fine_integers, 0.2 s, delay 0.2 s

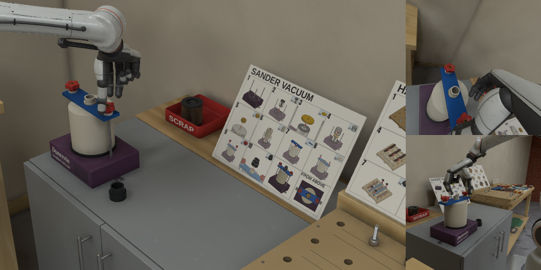R 524 -238 234, -2 0 -100, 85 52 -2, 83, tips 35 -4 176, 34 101 178, 9 101 178, -14 57 94, -30 55 85. Base. Camera -684 -1414 1114, 70 50 -51, 59 -81 1
52435,-23776,23442,-15292,-27263,218,8337,3545,-364,17619,3391,10070,17751,930,10135,17817,-1383,5712,9377,-3001,5533,8453,0,0,0

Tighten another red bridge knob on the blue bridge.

50084,-25555,23371,-12601,-28749,-34,1343,2633,6661,16609,3388,10075,17749,957,10214,17784,-1389,5720,9329,-2967,5523,8455,42,39,12
